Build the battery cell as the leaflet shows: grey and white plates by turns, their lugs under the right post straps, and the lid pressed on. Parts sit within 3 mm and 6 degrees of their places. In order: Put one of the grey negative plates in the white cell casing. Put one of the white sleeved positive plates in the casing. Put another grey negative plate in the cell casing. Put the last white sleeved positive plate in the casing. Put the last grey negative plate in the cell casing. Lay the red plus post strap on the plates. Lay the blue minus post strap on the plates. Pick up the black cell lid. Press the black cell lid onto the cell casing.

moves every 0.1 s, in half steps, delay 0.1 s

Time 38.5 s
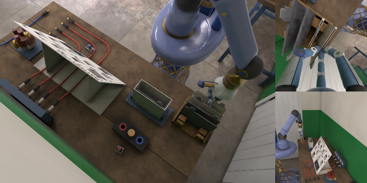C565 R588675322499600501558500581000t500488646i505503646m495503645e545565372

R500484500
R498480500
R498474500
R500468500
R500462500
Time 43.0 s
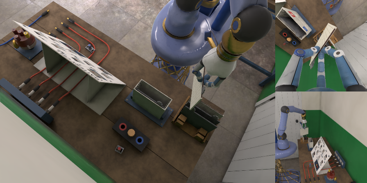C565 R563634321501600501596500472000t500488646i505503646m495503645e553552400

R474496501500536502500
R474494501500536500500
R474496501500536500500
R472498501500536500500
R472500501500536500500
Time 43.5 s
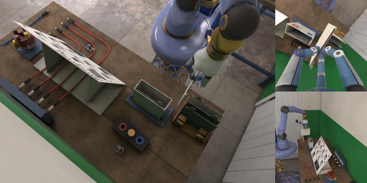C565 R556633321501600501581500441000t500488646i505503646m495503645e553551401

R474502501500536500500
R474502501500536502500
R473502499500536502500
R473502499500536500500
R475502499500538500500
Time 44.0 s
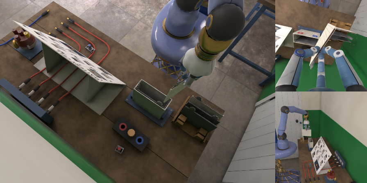C565 R548634321501600501557501418000t500488646i505503646m495503645e552552400

R476502501500538500500
R476502501498536500500
R474502501498536500500
R474502501500536502500
R474502501500536502500
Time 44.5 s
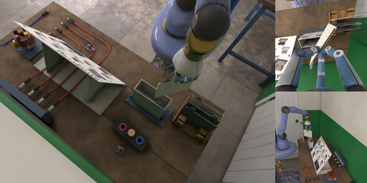C565 R541635321501600500525500403000t500488646i505503646m495503645e551552400

R476502501500536500500
R476500501500536500500
R475500499500536500500
R475502499500536500500
R476502501500536500500
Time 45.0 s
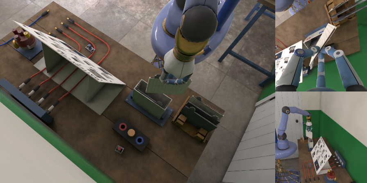C565 R534636321501600500492500400000t500488646i505503646m495503645e549552399

R476502501500536500500
R476502503500536500500
R474502501500536500500
R474502501500538500500
R474504501500538502500
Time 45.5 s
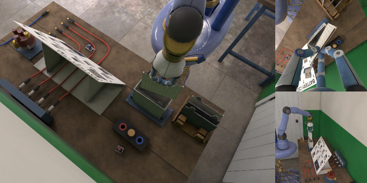C565 R527637321501600500459500409000t500488646i505503646m495503645e547553398

R478504500500534502500
R485502499500520500500
R494498499
hold
hold
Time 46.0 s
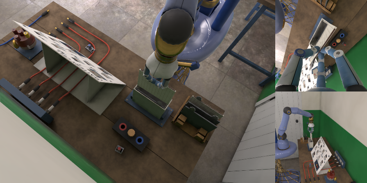C565 R523639322501600500442501419000t500488646i505503646m495503645e545553397

hold
hold
hold
hold
hold
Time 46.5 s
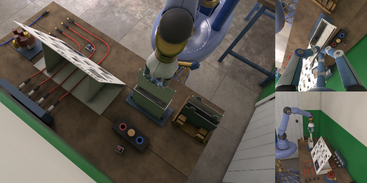C565 R523638322501600500442500418000t500488646i505503646m495503645e546553397

R500498500500502500500
hold
hold
hold
R500500500
R500502500500502500500
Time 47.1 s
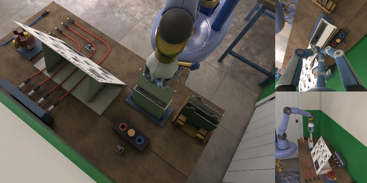C565 R523639321501600500441500419000t500488646i505503646m495503645e546553397

R500504500
R500504500502502500500
R498506500
R498508500
R500510502
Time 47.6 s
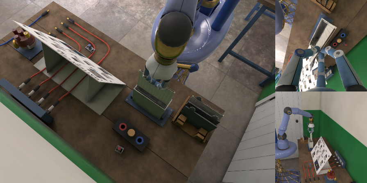C565 R523640321501600501440501420000t500488646i505503646m495503645e545554396

R500510502
R500510500
R500510500
R500510500
R500508500e492502502
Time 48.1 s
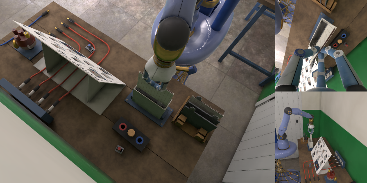C565 R523644321501600501440501420000t500488646i505503646m495503645e544554395

R500508500
R500508502
R502510502
R500510500
R500510500
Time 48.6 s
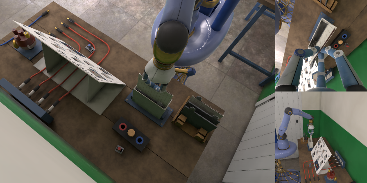C565 R523647322501600501440501420000t500488646i505503646m495503645e543555395

R500508500
R500508500
R500510500
R500510500
R500510500
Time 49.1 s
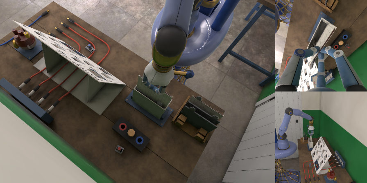C565 R523650321501600501440501420000t500488646i505503646m495503645e542555394

R500510500
R500510500
R500510500
R500510500
R500508500
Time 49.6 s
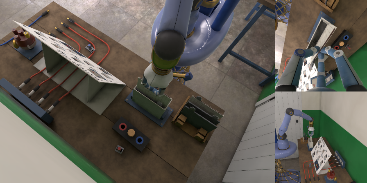C565 R523653321501600501440501420000t500488646i505503646m495503645e541556392

R500508500
R500508502
R500508502
R500510500
R500510500
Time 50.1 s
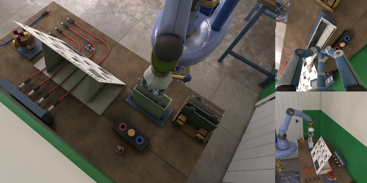C565 R523656321501600501440501420000t500488646i505503646m495503645e540556392

R500510500
R500508502
R500508500
R500508500
R500510500
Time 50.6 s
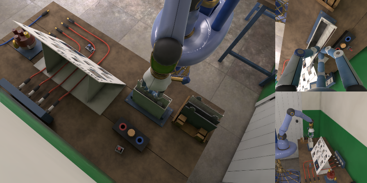C565 R523659321501600501440501420000t500488646i505503646m495503645e539557390

R502508500
R502508500
R500510500
R500510500
R500510500
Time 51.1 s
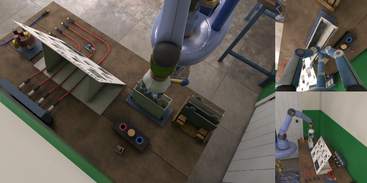C565 R523663321501600501440501420000t500488646i505503646m495503645e538558389

R502508500
R500508502
R500510502
R500510502
R500510500
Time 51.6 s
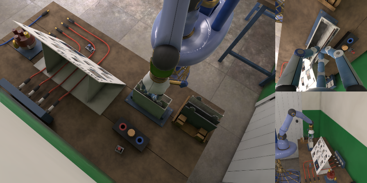C565 R523666321501600501440501420000t500488646i505503646m495503645e537559388

R500506500
hold
hold
R502498502
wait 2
R500500502t500514492i483490487m517490487
Rt500504498i495497497m505497497
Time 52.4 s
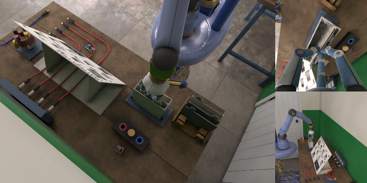C565 R523667321501600501440501420000t500488646i505503646m495503645e537559387

Rt500499500i501500500m499500500
Rt500499500i501500500m499500500
Rt500498500i501500500m499500500
Rt500498499i501500499m499500499
Rt500494500i507504500m493504500
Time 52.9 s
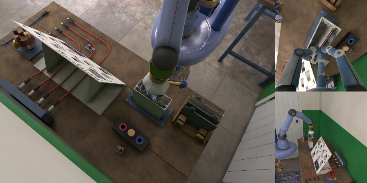C565 R524667322501600501440501420005t500486646i508504646m493505646e537559387

Rt500496500m492504500
Rt500498501i506504501m493504501
Rm496502501
Ri502501500
hold
hold
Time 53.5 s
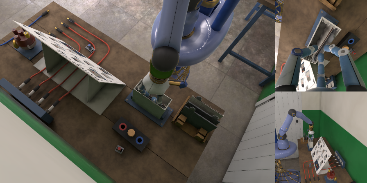C565 R524667322501600501440501420019t500482647i515509646m485509646e537559387

hold
R500498500
R500490498
R500482498
R500474500
R498472500
R498482500
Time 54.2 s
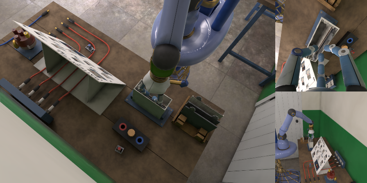C565 R524664321501600501440501420020t500482647i515509646m485509646e538558389

hold
hold
R509496496
R520490490498498500500
R536490485
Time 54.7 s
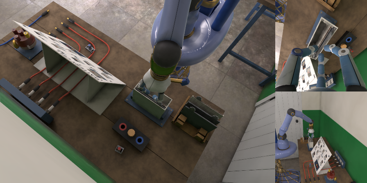C565 R524661321501600501440501420020t500482647i515509646m485509646e539558389

R547492481498498500500
R558494474
R568496471
R572500470
R572502474
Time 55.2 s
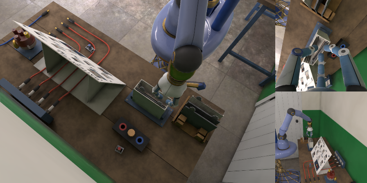C565 R537659315501600499441500419020t500482647i515509646m485509646e542558387

R570500474
R572498472e507510472
R572498472
R568500473
R568504473
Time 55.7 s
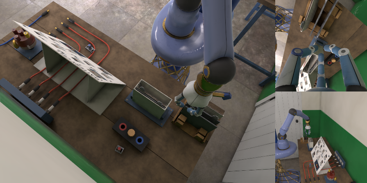C565 R556659307500600500441500419020t500482647i515509646m485509646e545560379

R566510475
R553524480
R536534485
R517534493
R504528501
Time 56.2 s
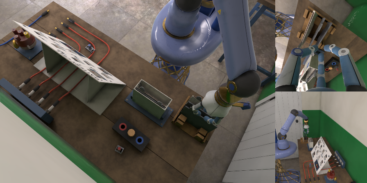C565 R571664301501600500441500419020t500482647i515509646m485509646e550565370

R500514502
hold
R500500500
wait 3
R500502498
R500506498
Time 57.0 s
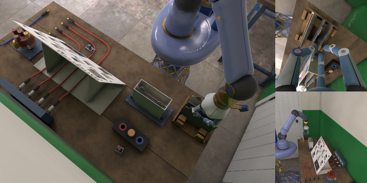C565 R572668301501600499441500419020t500482647i515509646m485509646e550566369

R500510498
R498510498
R498510498
R500510500
R500510500
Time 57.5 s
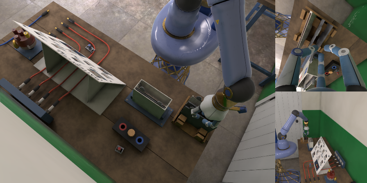C565 R572670301501600499441500419020t500482647i515509646m485509646e549567367

R500510500
R500510500
R500510500
R500510500
R500510500
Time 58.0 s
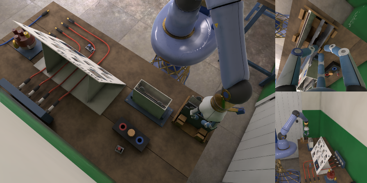C565 R572673301501600499441500419020t500482647i515509646m485509646e549568366

R500508500
R500504500
hold
hold
hold
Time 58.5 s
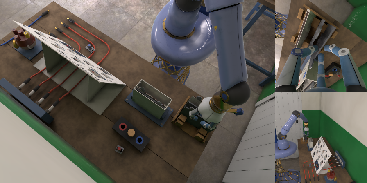C565 R572675301501600499441500419020t500482647i515509646m485509646e549568365

hold
Rt500502500i499499500m501499500
Rt500505500i496498500m504498500
R502500502t500505500
Rt500505500i496498500m504498500
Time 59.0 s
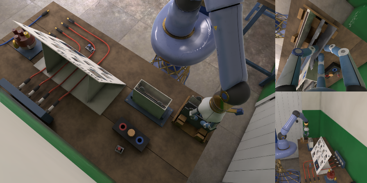C565 R572675301501600499441500419017t500484647i515508647m486508646e549568365

Rt500505500i496498500m504497500
Rt500505500i496498500m504497500
Rt500500499i496497500m502498500
Ri495497499m500500499
Rt500500499i495496499m499500499
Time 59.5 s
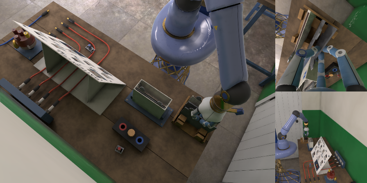C565 R572675301501600499441500419007t500489648i510506647m490506647e550568365

Rt500503499i497498498m503498498
Rt500512495i488492492m513492493
Rt500519490i480487484m522487485
Rt500522487i476485480m524485482
Rm523486482
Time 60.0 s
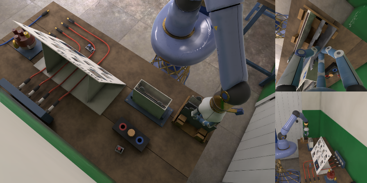C565 R572675301501600499441500419000t500490646i505504646m494504645e550568365

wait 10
R500496502
hold
R500496500
hold
hold
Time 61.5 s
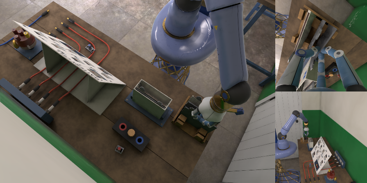C565 R572675301501600499441500419000t500490646i505504646m494504645e550568365

R500494502
R500490502
R500484500
R500480500
R500472500
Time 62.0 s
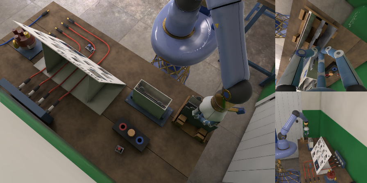C565 R572673301501600499441500419000t500490646i505504646m494504645e550568366

R498466500
R498462500
R498458500
R500448500
R500440500
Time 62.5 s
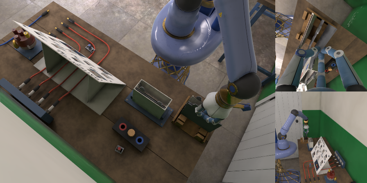C565 R572663301501600499441500419000t500490646i505504646m495504645e550565370

R500432500
R498430500
R498430500
R500432500
R502438500
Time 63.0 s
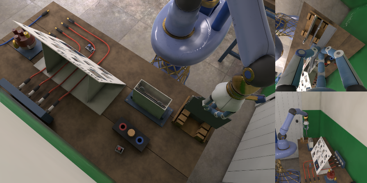C565 R572646301501600499441500419000t500490646i505504646m495504645e552561376

R502448502
R500468502
R500486500
hold
hold
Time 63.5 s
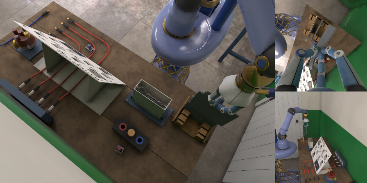C565 R572637301501600499441500419000t500490646i505504646m495504645e553559379

hold
hold
hold
R498500500
hold
hold
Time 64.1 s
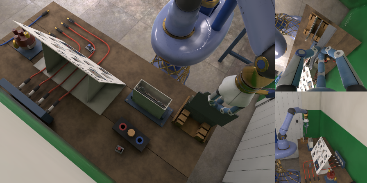C565 R572637301501600499441500419000t500490646i505504646m495504645e553559379

hold
R493496503500484500500e488502502
R485494507500470500500
R482494510500464500500
R482494512500462500500
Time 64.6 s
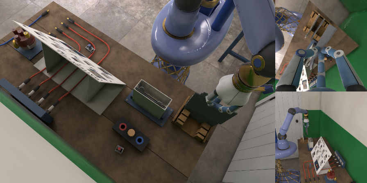C565 R570637302501600499453500412000t500490646i505504646m495504645e551559379

R480494510502464500500
R480492510502464500500
R482494510500464500500
R482494510500464500500
R482494510500464500500
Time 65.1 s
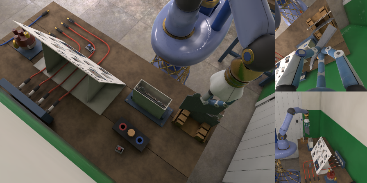C565 R565636304501600500486500401000t500490646i505504645m495504645e549558382

R482494510500464500500
R482494512500464500500
R482494510500462500500
R482494510500464500500
R480494510502464502500
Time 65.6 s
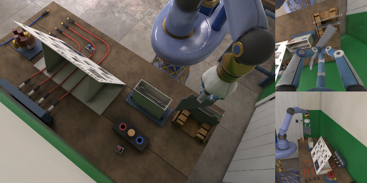C565 R560635306501600500520500402000t500490646i505504645m495504645e547557386

R482494510502464502500
R482494510500464500500
R480492512500464500500
R482492512500464500500
R482496510500464500500
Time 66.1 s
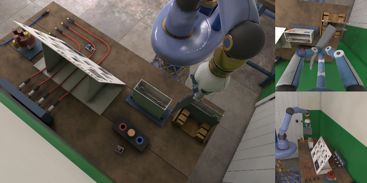C565 R555633309501600501552500414000t500490646i505504645m495504645e545556389

R479496508500464500500
R480496510500464500500
R482496510500462500500e487500509
R483496509500462500500
R482498510500464500500
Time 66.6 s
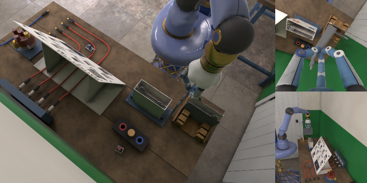C565 R551633312501600501578500437000t500490646i505504645m495504645e543555392

R482500510500464502500
R482502510500464502500
R482502510500464500500
R482502510500464500500
R482502512500464500500
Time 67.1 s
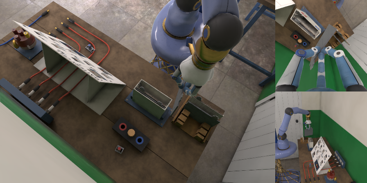C565 R546634314500600501594500466000t500490646i505504645m495504645e541555394

R482502510500464500500
R482502510502464500500
R480502510502464500500
R482502512500464500500
R482502512498464500500
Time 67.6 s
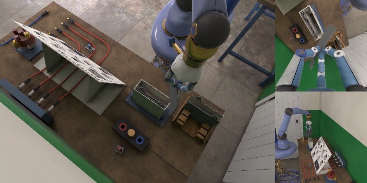C565 R541635317500600501600500500000t500490646i505504645m495504645e539555396

R482502510500464500500
R481502508500464500500
R481502508500464500500e483502507
R482502510500464502500
R480502510500464500500
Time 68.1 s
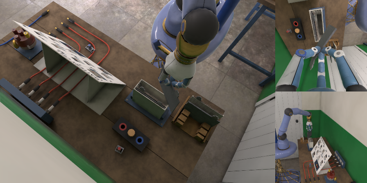C565 R536636320500600501594500533000t500490646i505504645m495504645e537555399

R482502510500464500500
R482502512500462500500
R482502512500464500500
R482502510500464500500
R483502509500464500500
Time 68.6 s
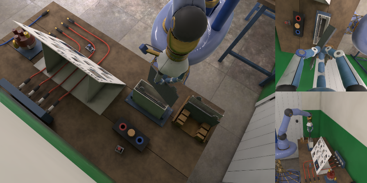C565 R531637323499600501578500563000t500490646i505504645m495504645e533556402

R482502510500464500500
R483502509500466500500
R489500506500478500500
hold
hold
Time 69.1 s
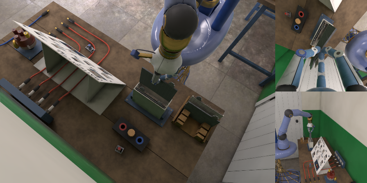C565 R528638325499600501558500581000t500490646i505504645m495504645e529557404

hold
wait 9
R498500502498500500500
R496502503
R496504503496500501500
R496504501494500501500
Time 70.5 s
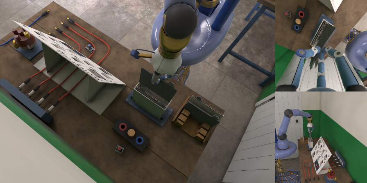C565 R527639325499600500558501581000t500490646i505504645m495504645e529557404

R496506503
R498506502
R498508500
R500508500
R500508502
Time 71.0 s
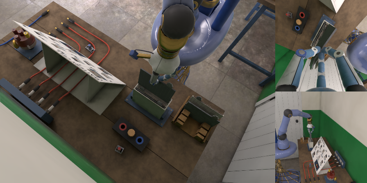C565 R527641325499600497558503581000t500490646i505504645m495504645e530556405

R500510500
R500510500
R500510500
R500508500
R500508500
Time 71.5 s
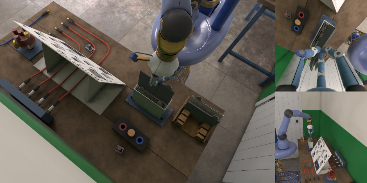C565 R527644325499600497558503581000t500490646i505504645m495504645e529557405

R500510502
R500510502
R500508500
R500508500
R500508500
